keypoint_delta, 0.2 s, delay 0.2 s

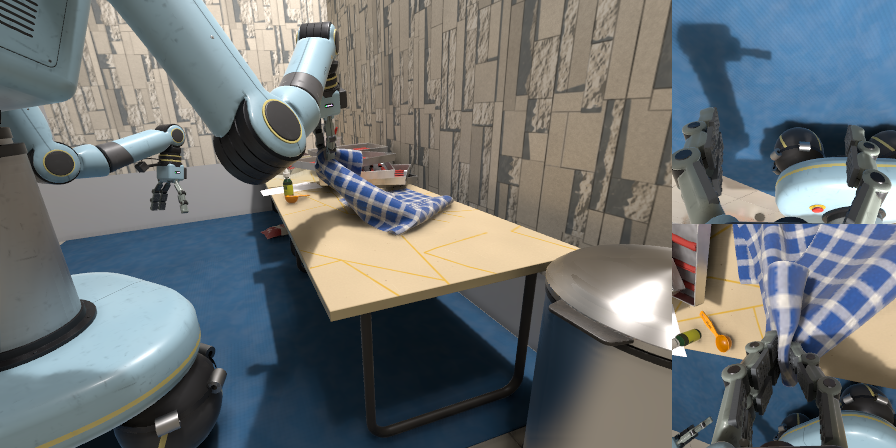R -23 97 789, 1 95 32, 33 30 -90, 6. L -531 263 1000, -11 97 -21, 88 0 -48, 104. Camera 582, -2 32 95, 100 7 0

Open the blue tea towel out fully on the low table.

R486490435524509471521501478 L500500500500500500500500500
